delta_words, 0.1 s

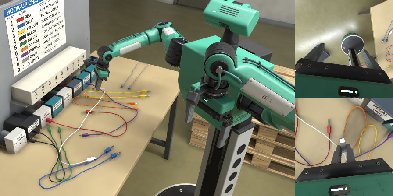R -201 1044 1629, -20 98 -9, -37 1 93, 15. L 197 564 705, 0 100 0, -60 0 80, 110. Base. Camera 1968, 4 56 83, 100 -8 0

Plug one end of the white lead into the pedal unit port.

R left 21 down 22 away 26 cw 16 close 15 L right 0
